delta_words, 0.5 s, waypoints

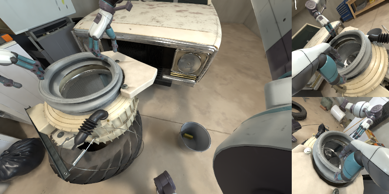R -204 259 511, -2 99 14, -73 8 -67, 62, tips 22 17 154, 30 100 155, 6 99 155. L -505 281 316, -1 99 14, -79 8 -61, 62, tips 21 -17 153, 30 -99 154, 6 -99 155. Head -32 52. Camera 1221, 0 78 62, 100 0 0

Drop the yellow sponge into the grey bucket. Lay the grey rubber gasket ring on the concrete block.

R down 57 away 3 tipaway 0 close 1t500500500i500499500m500500500 L right 7 down 61 away 9 cw 2 open 1t500500500i500500500m500501499 E500499
